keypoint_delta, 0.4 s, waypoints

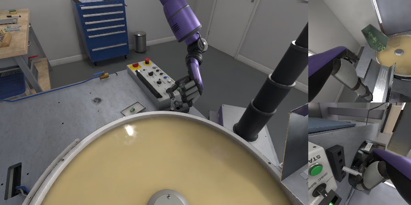R 107 543 604, -77 50 -40, 54 17 -83, 2, tips 29 61 195, 31 99 198, 12 79 110, -18 75 98, -39 73 89. L 539 -110 234, 0 100 0, 26 0 97, 168, tips 26 18 216, 37 -182 218, 7 -183 219, -22 -184 213, -49 -181 180. Camera 1379, 1 67 74, 100 -1 0

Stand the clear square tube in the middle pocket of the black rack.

R497510498503501497499499504t500506498i501493497m500500500r500500500l501500500 L500500500
